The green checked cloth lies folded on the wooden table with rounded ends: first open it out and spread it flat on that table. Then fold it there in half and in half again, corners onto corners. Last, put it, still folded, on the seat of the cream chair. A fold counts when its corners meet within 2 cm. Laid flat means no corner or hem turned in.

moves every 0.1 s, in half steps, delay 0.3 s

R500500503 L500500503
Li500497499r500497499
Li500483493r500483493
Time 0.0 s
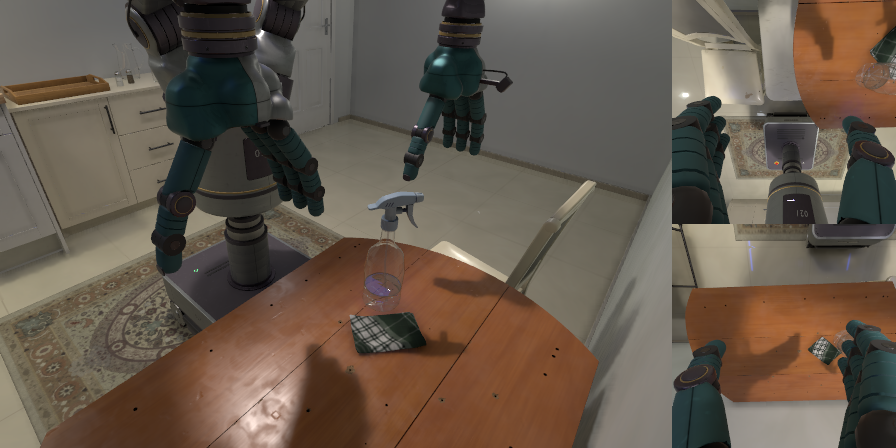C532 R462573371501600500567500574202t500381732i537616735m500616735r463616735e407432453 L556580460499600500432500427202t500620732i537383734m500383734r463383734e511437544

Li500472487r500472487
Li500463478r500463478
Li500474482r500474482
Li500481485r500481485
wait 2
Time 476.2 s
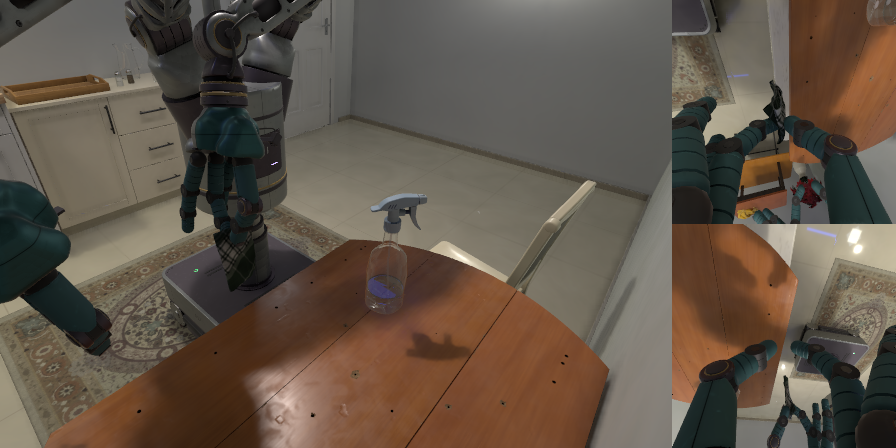C532 R411598340512598518414501552022t500473732i537662709m500524734r463664707e429479427 L446602409502596471570478432000t500513732i537376732m500485735r463376732e512475511

hold
hold
hold
hold
hold
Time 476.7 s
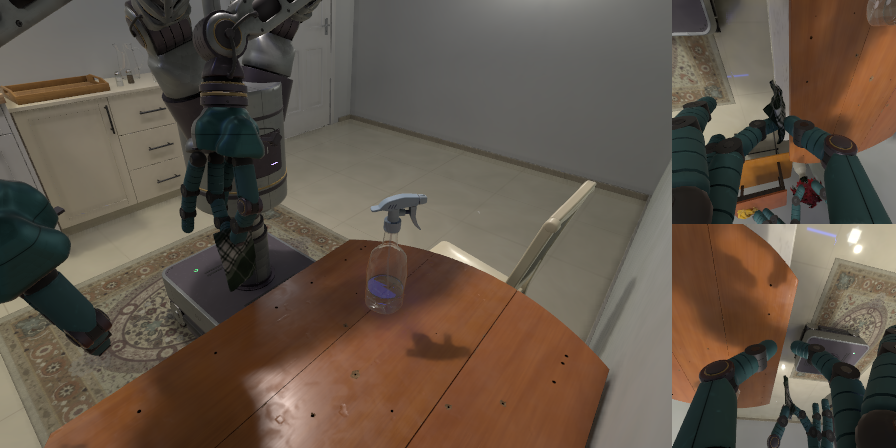C532 R411598340512598518414501552022t500473732i537662709m500524734r463664707e429479427 L446602409502596471570478432000t500513732i537376732m500485735r463376732e512475511

hold
hold
hold
hold
hold
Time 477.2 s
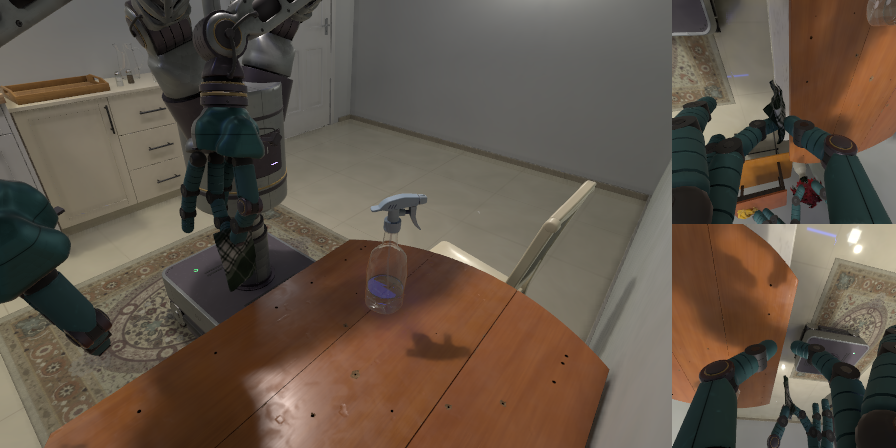C532 R411598340512598518414501552022t500473732i537662709m500524734r463664707e429479427 L446602409502596471570478432000t500513732i537376732m500485735r463376732e512475511

hold
hold
hold
hold
L521506533501494501500
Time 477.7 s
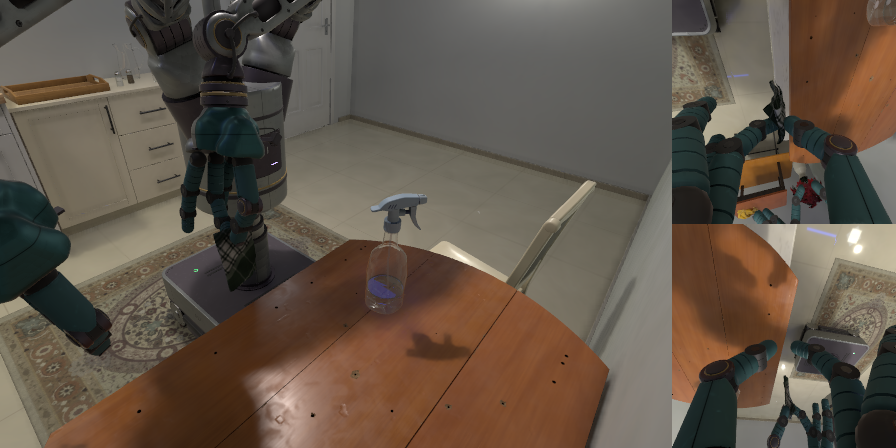C532 R411598340512598518414501552022t500473732i537662709m500524734r463664707e429479427 L446602409502596471570478432000t500513732i537376732m500485735r463376732e512475511

L544514566501488504500e543488539
R501498504 L568520599501484504500e564480563
L578522611503484506500e570478574
L580524617504482507500e567478580
L580524617506482506500e565480582
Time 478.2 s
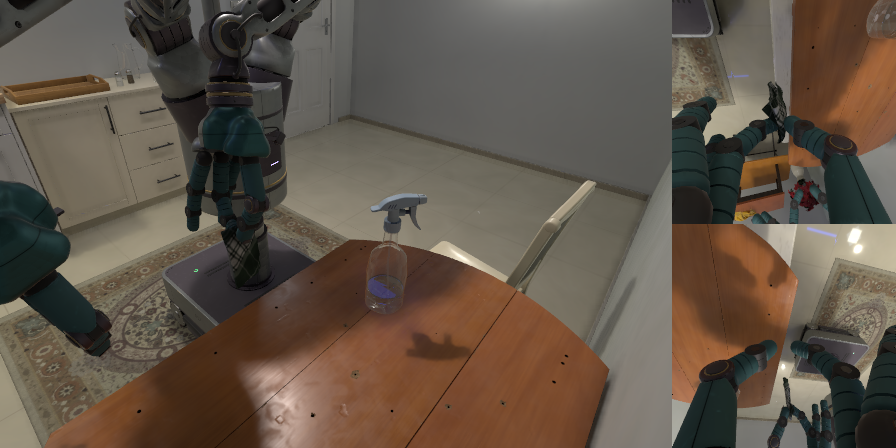C532 R411598339512598518414501552022t500473732i537662709m500524734r463664707e429479427 L452603416503596471574479436000t500513732i537376732m500485735r463376732e519472518

L579526618508482506500e560482581
L580526617507482504500e554482584
L583528617507480504500e551484587
L585530616507480504500e547486588
R499498504497500500500 L586532614507480504500e544488588
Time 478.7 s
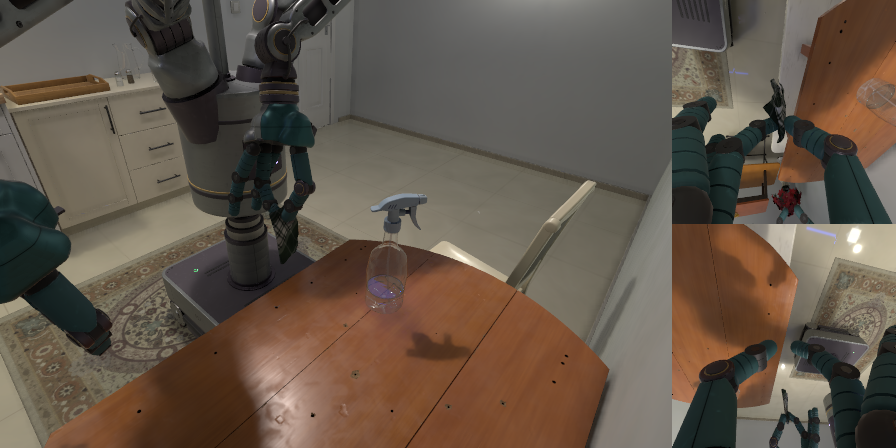C532 R411598339512598518414501552022t500473732i537662709m500524734r463664707e429479427 L473609448502596473584484449000t500513732i537376732m500485735r463376732e535466540

L588536613507478504500e540494590
L590540610507478504500e538500588
R499500501 L592546609504478504500
L596550605503476503500
L596554605504474504500e530512588
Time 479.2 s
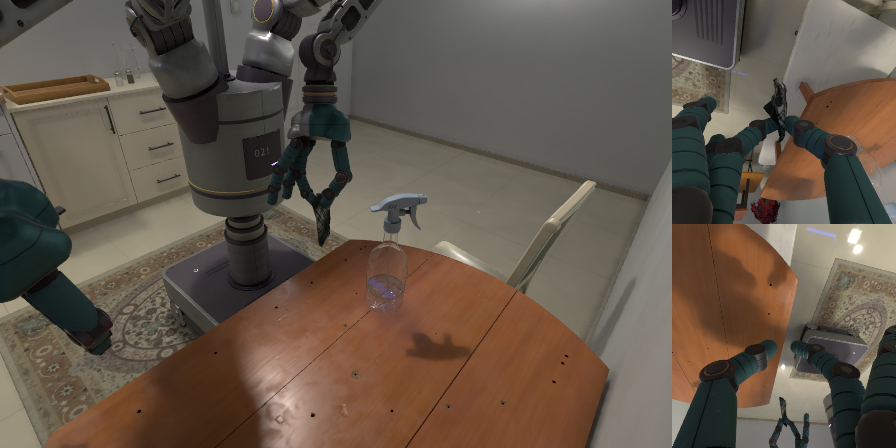C532 R411598340512598517414501551022t500473732i537662709m500524734r463664707e429479427 L493616473502597476592489463000t500513732i537376732m500485735r463376732e546463564

L596556602503474503500e530518588
L599558602503474503500e527522588
L599560602501474501500e523522587
L600558600501474501500e517522587
L600558600501474501500e514524584
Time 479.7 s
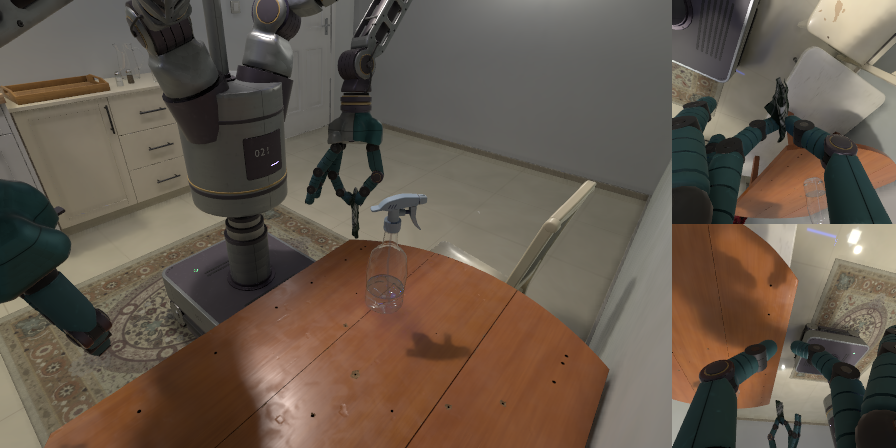C532 R411598340512598517414501552022t500473732i537662709m500524734r463664707e429479427 L516629499503597477598493483000t500513732i537376732m500485735r463376732e554467588

L602558602501474501500e510524579
L600558600501474501500e507524574
L602558599501474501500e505524568
L602556593501474501500
L603554589500476500500
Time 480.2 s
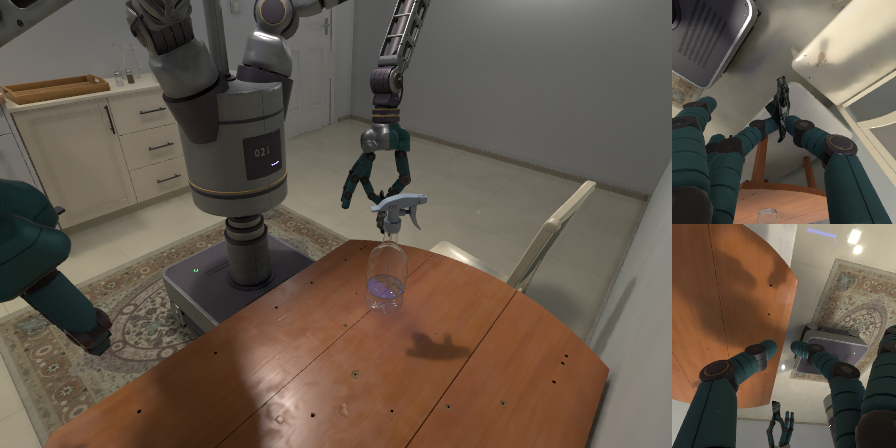C532 R411598340512598517414501552022t500473732i537662709m500524734r463664707e429479427 L544645526505598479600497508000t500513732i537376732m500485735r463376732e558473610

L606552586500478500500
L609550584500478500500e502520528
L612546578501478499500e505524520
L614546574501480499500e508532517
L616544571501480499500e510542527
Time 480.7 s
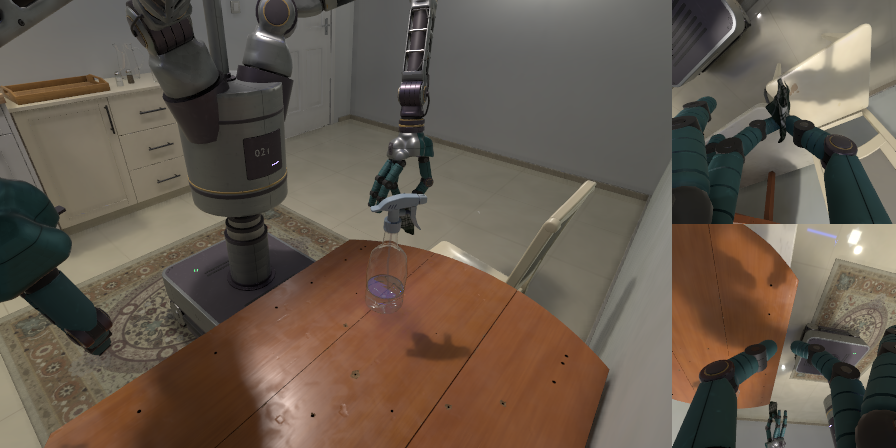C532 R411598340512598517414501552022t500473732i537662709m500524734r463664707e429479427 L568657546506598480597500526000t500513732i537376732m500485735r463376732e559479622

L618544572501480499500e508558548
L619542571500480497500e505570562
L621542570499480496500e502576559
R499500501 L619544568499480496500e501582552
L618546567500480497500
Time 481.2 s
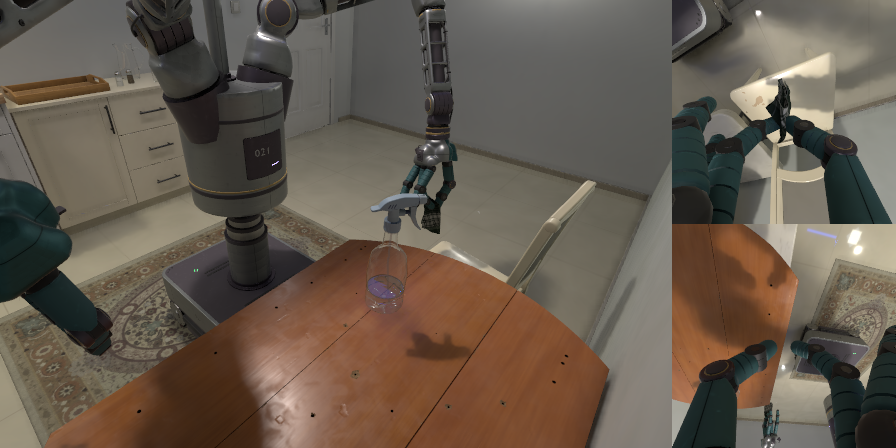C532 R411598340512598517414501552022t500473732i537662709m500524734r463664707e429479427 L599669565507598481590502544000t500513732i537376732m500485735r463376732e560492633

L611548562500482497500
L603552551500482494500
L589558537500484494500
L577564522500486494500
L565570509502488493500
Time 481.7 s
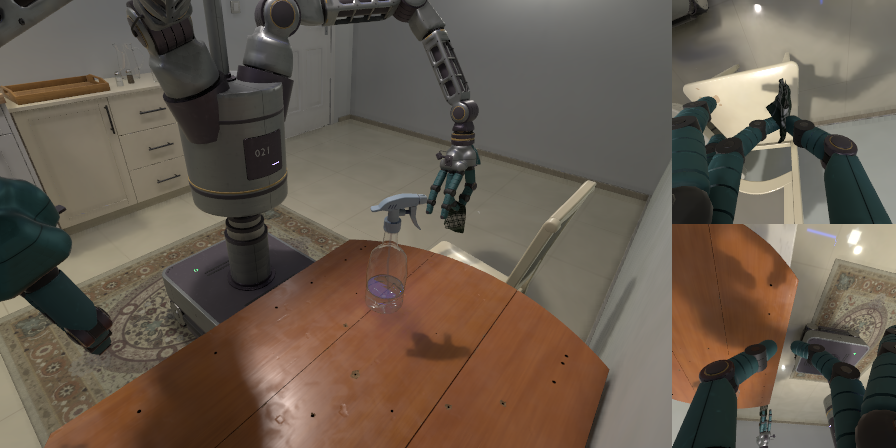C532 R411597340512598517414501552022t500473732i537662709m500524734r463664707e429479427 L628681581508598482582504557000t500513732i537376732m500485735r463376732e560516645

L554576495502490493500
L544578482503492494500
L538580479503492494500
L533572476
L526562483503494494500
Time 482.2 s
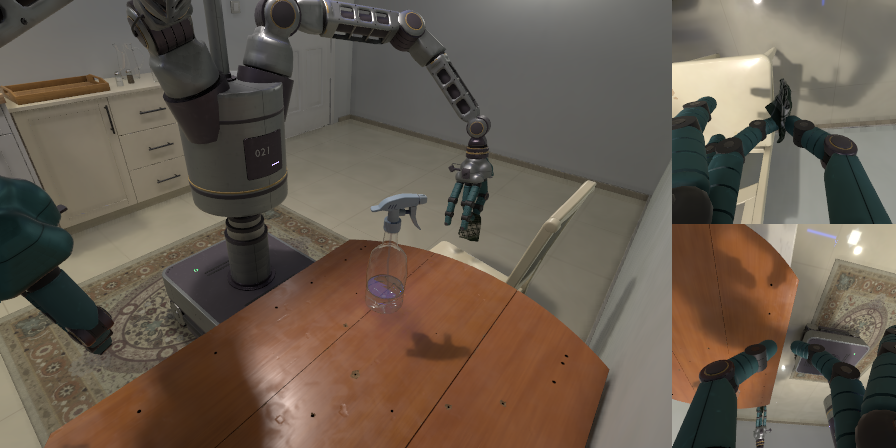C532 R411597340512598517414501552022t500473732i537662709m500524734r463664707e429479427 L644698583509598481577505564000t500513732i537376732m500485735r463376732e561541638

L517536486
L506514492501498496500
hold
hold
R499502501
